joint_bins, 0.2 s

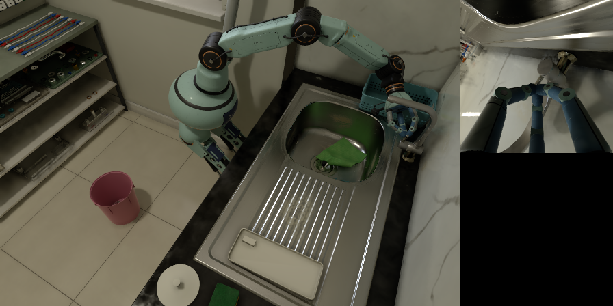R joints -14 49 57 -74 61 17, 739 -27 940, 51 -72 -47, 82 57 0, 0, tips 0 -7 144, 5 4 144, -7 6 145. Torso joints 182. Base. Camera 543 -959 1714, -31 56 -77, 88 47 -1

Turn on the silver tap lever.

130 128 129 127 126 129 0 128 128 128 128 128 128 128 128 128 128 128 128 128
